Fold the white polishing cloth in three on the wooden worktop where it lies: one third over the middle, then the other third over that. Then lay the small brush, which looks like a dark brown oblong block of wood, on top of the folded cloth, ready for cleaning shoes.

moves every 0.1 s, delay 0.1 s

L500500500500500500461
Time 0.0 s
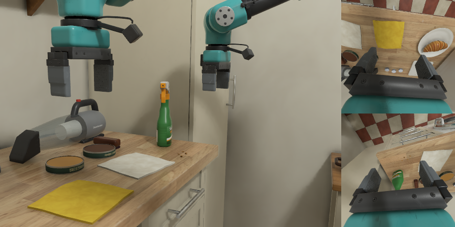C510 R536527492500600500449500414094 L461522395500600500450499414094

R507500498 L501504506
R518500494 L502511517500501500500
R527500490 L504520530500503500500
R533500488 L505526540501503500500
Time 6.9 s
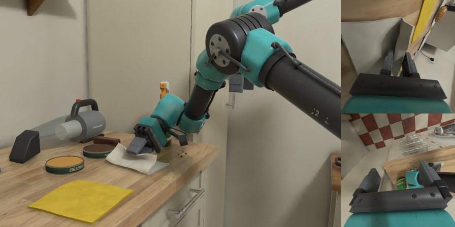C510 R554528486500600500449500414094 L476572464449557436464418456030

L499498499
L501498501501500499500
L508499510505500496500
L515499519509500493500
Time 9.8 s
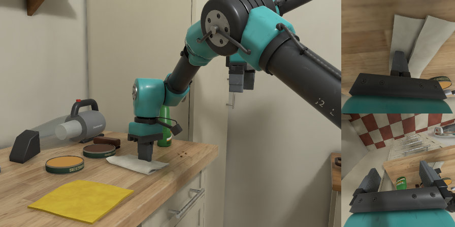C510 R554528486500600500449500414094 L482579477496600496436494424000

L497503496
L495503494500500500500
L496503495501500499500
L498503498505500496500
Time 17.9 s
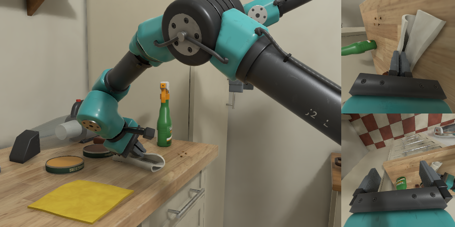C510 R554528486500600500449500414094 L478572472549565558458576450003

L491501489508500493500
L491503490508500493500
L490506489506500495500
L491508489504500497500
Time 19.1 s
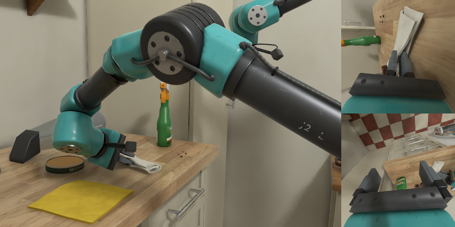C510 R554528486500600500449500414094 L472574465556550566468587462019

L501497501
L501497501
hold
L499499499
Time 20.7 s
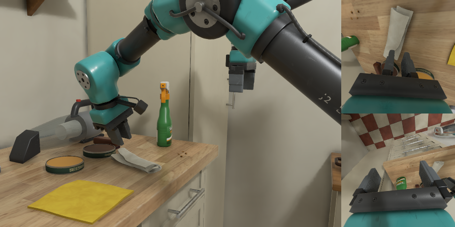C510 R554528486500600500449500414094 L469559460522594525439533428020

L500497501494500506500
L501500501
hold
hold
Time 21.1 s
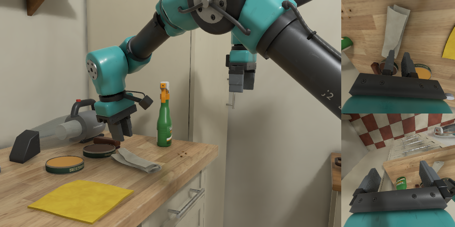C510 R554528486500600500449500414094 L469559461517597520437526427020

R488504502503501502460 L499495490498499501500
R475510505506501504460 L498488479497498501500
R461514504507501506463 L495481467497497502500
R449516503508501508500 L495476457496497503500
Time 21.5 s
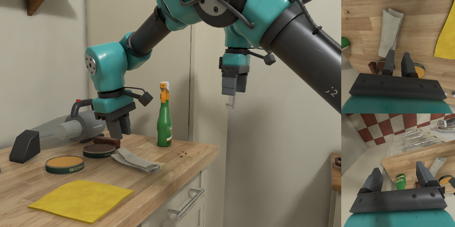C510 R544531488495600507448503415071 L468554452514597517439522424020

R438519500508499510500 L493470447495496504500
R433520499507498510500 L493467442494496504500
R430520498506498510500 L492465438494495504500
R431520498504498510500 L493466440494495503500
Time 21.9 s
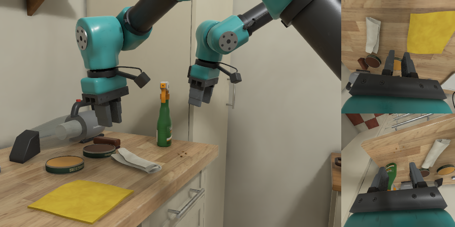C510 R516540488481597517449505414052 L465540427507599510443513419020

R432520502503497509500 L493466440494496503500
R434521507503497508500 L493468443494496504500
R437521513502497507500 L494473452495496503500
R440522519501497505500 L496480463496497502500
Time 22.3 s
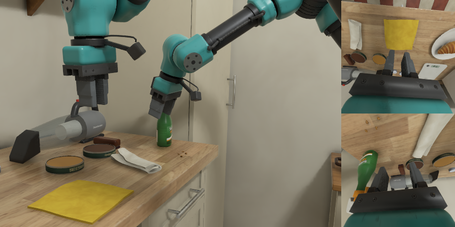C510 R487549491470594519452503412052 L462526403502600503448503415020

R442524528501498505500 L497486474497498502500
R447524532501498504500 L498491484498499501500
R457522534500498503500 L499496493
R466520532 L499498498499500500500
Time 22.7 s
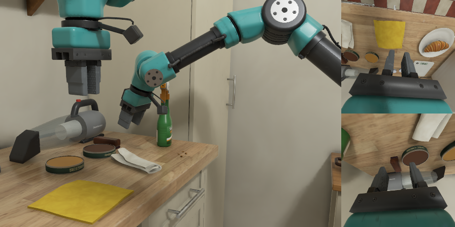C510 R464559504465592519455501411052 L461522395500600500450500414020

R476515526500499502500
R485510517
R492505510
hold
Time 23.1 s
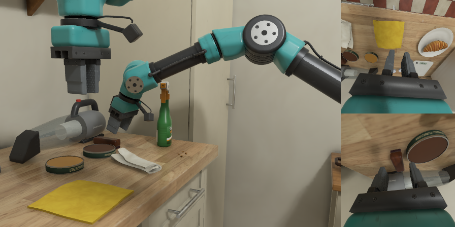C510 R457564512464591518456500410052 L461521395500600499450499414020

hold
hold
R491505506500500500492
R481510511
R478514512500501500500 L500501500
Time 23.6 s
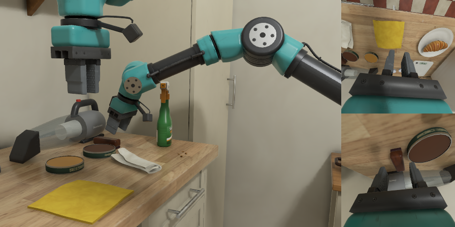C510 R454566514464591518456500410044 L460521395500600499450499414020

R480513511
R486515508
R493515504
R497514502
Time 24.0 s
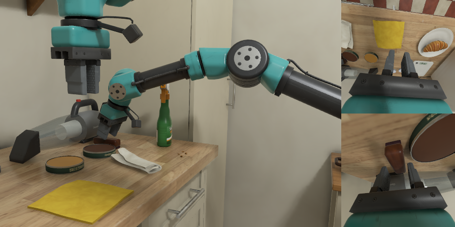C510 R447572518464591518455500411044 L461522395500600499450499414020

R498512501
R499507500
R499503500
hold
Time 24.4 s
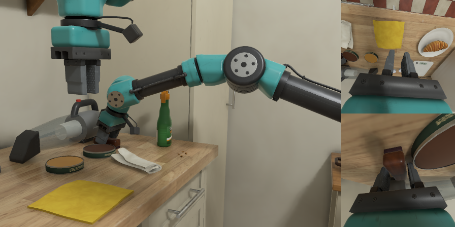C510 R446576518464591519455500411044 L461522395500600499450499414020

R500500500
R501500500500500500460
R500500500500500500460
R500500500500500500461
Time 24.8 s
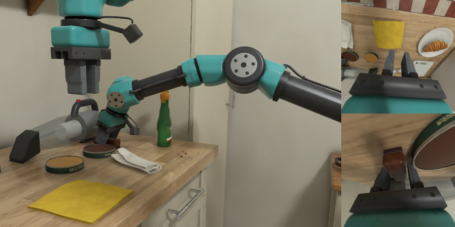C510 R446576518464591519455500411035 L461522395500600499450499414020

hold
hold
hold
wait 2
R500484499
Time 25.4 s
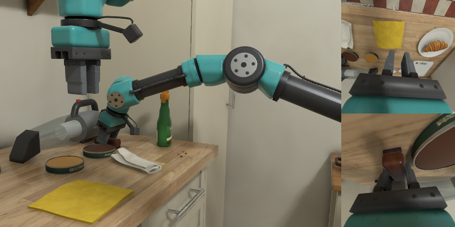C510 R446576518464591519455500411033 L461522395500600499450499414020

R502469496500501500500
R510463483500504500500
R519468469500507500500
R526478458500510500500
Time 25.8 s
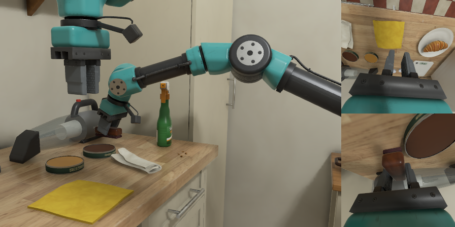C510 R450562511464591521450500413033 L461521395500600499450499414020

R529492453499511500500
R530499450499511500500
R531500449500511499500
R530502451500510499500
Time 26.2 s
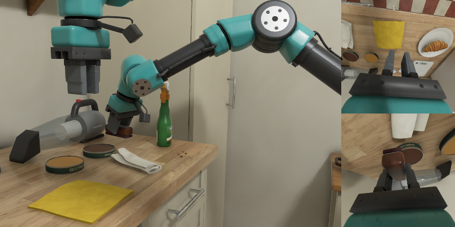C510 R464560489469591526436500423033 L461522395500600499450499414020

R527505456500509500500
R521509465499506500500
R515511473
R508509486
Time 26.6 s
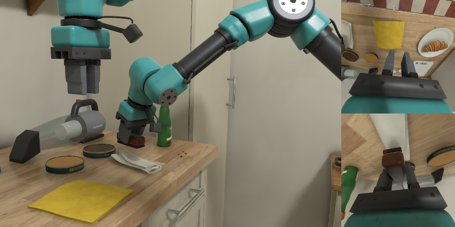C510 R473563473471591529429500429033 L461522395500600499450499414020

R502503495500500500500
hold
hold
R500507501
R500513500
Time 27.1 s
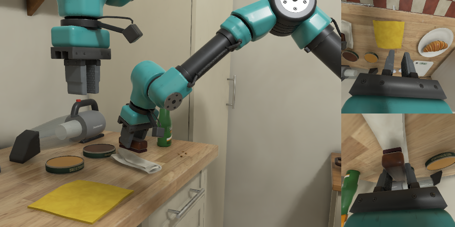C510 R474564472471591529429500429033 L461522395500600499450499414020

R500514500
R500511500
R500509500
R500507500
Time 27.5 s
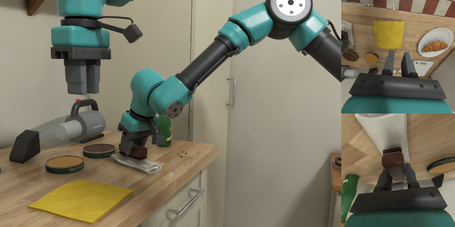C510 R474570472471591529429500429033 L461522395500600499450499414020

R500504500
hold
hold
R500501500500500500527
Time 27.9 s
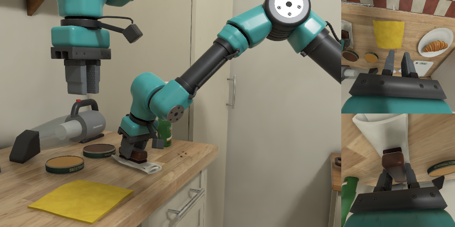C510 R474572472471591529429500429033 L461522395500600499450499414020

hold
hold
hold
hold
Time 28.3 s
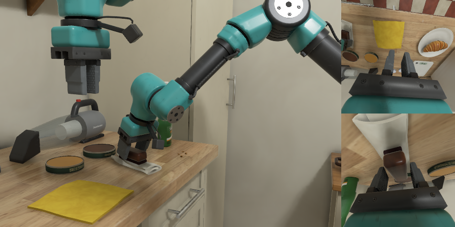C510 R474572472471591529429500429060 L461522395500600499450499414020

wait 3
R500498500
R501488499
R503475498
R505463496
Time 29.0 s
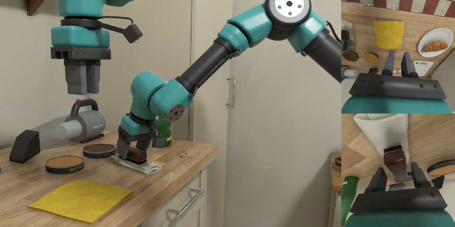C510 R474568471471591529429500429060 L461522395500600499450499414020

R506457493
R507457493
R506460493
R505468495
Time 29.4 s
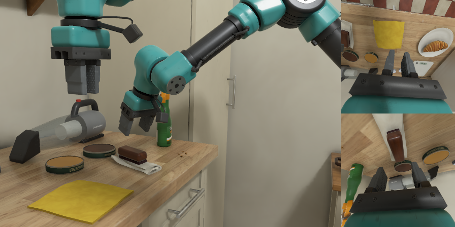C510 R477550469471591529429500429060 L461522395500600499450499414020

R504478496
R502489498
hold
R500500500
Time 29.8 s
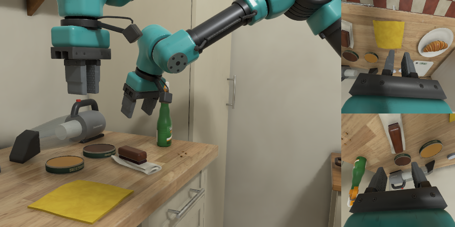C510 R478542467471591529429500429060 L461522395500600499450499414020

hold
hold
hold
hold
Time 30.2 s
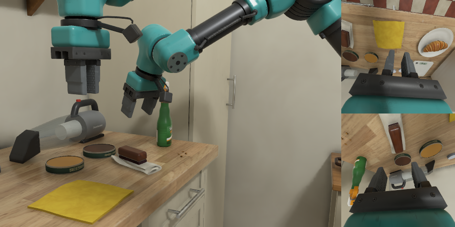C510 R478542467471591529429500429060 L461522395500600499450499414020

hold
hold
hold
hold
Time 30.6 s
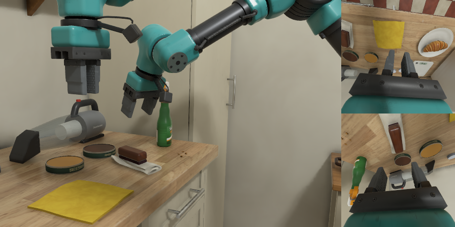C510 R478542467471591529429500429060 L461522395500600499450499414020

done
